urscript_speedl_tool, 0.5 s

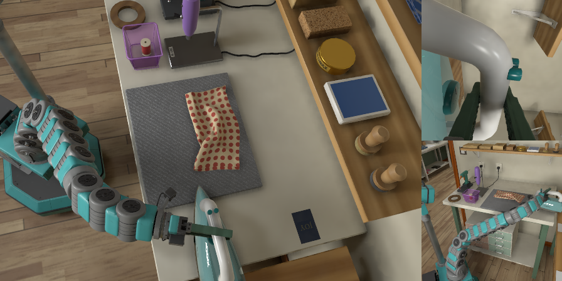R 131 923 136, 99 0 -13, 0 -100 1, 29. Camera 1976, 9 92 38, 99 -10 0

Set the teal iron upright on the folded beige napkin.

speedl(in_tool([0.091, 0.068, -0.011, -0.02, -0.02, -0.05]), a=5)
rq_move(255)
